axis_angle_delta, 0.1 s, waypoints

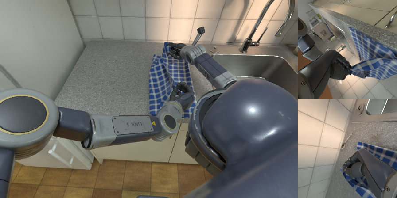R 565 -648 119, 99 5 -13, -4 -79 -61, 0, tips 16 40 125, 23 50 126, 3 49 126, -12 47 122, -28 49 109. L 326 -412 120, 83 -53 -17, 56 78 27, 0, tips 12 -43 122, 20 -52 126, 2 -51 126, -13 -47 122, -28 -49 109. Camera 89 -53 574, 47 -42 -77, -67 -75 0

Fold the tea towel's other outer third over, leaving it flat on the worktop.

right position: -2.9 -3.9 -3.6; rotation: 0.58 -0.80 -0.16 5.0; thumb: 0.1 1.9 -0.7; index: -0.3 -1.1 -0.4; middle: 0.1 -0.6 -0.3; ring: 0.0 0.0 0.0; little: 0.0 0.0 0.0
left position: -3.4 -3.3 -4.2; rotation: 0.46 -0.65 0.60 7.4; thumb: 0.8 -2.8 -1.5; index: -0.1 2.1 -1.0; middle: 0.3 1.0 -0.5; ring: 0.0 0.0 0.0; little: 0.0 0.0 0.0
